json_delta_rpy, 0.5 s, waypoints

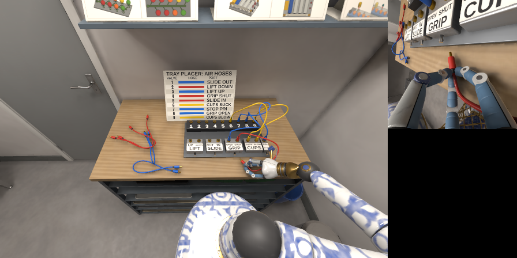R 370 -111 22, 40 67 -63, -32 -55 -77, 4, tips 0 -9 146, 10 6 149, -7 4 147. Base. Head 0 50. Camera 17 151 732, 64 0 -77, 0 -100 0

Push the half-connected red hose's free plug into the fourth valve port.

{"arm": {"position": {"x": 0.0, "y": 0.0, "z": -0.1}, "grip": 0.00, "thumb": {"thumb_x": 0.0, "thumb_y": -0.5, "thumb_z": 1.8}, "index": {"index_x": -4.3, "index_y": -7.2, "index_z": -3.3}, "middle": {"middle_x": 0.3, "middle_y": -0.3, "middle_z": -0.2}}, "base": {"forward": 0.0, "left": -0.1, "turn_left": 0.0}}
